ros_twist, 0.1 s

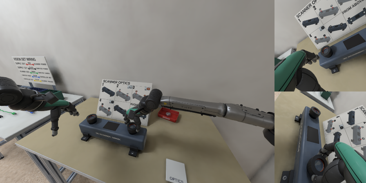R 516 71 118, 0 0 -100, 61 79 0, 49, tips 14 17 124, 24 81 125, 6 81 125, -10 40 62, -21 40 56. L 442 354 193, 0 0 -100, -100 0 0, 96, tips 15 12 123, 21 -106 124, 4 -106 125, -13 -107 122, -28 -104 102. Base. Camera 159 9 475, 91 10 -40, 10 -100 -1

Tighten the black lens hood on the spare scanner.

right_twist: {linear: {x: -0.002, y: -0.005, z: 0.000}, angular: {x: -0.04, y: 0.01, z: -0.99}}
right_gripper: {position: 0.034}
right_thumb: {thumb_x: 0.000, thumb_y: 0.000, thumb_z: 0.000}
right_index: {index_x: 0.000, index_y: 0.000, index_z: 0.000}
right_middle: {middle_x: 0.000, middle_y: 0.000, middle_z: 0.000}
right_ring: {ring_x: 0.000, ring_y: -0.001, ring_z: -0.012}
right_little: {little_x: 0.000, little_y: 0.000, little_z: 0.000}
left_twist: {linear: {x: 0.000, y: 0.000, z: 0.000}, angular: {x: 0.00, y: 0.00, z: 0.00}}
left_gripper: {position: 0.096}
left_thumb: {thumb_x: 0.000, thumb_y: 0.000, thumb_z: 0.000}
left_index: {index_x: 0.000, index_y: 0.000, index_z: 0.000}
left_middle: {middle_x: 0.000, middle_y: 0.000, middle_z: 0.000}
left_ring: {ring_x: 0.000, ring_y: 0.000, ring_z: 0.000}
left_little: {little_x: 0.000, little_y: 0.000, little_z: 0.000}
cmd_vel: {linear: {x: 0.000, y: 0.000}, angular: {z: 0.00}}
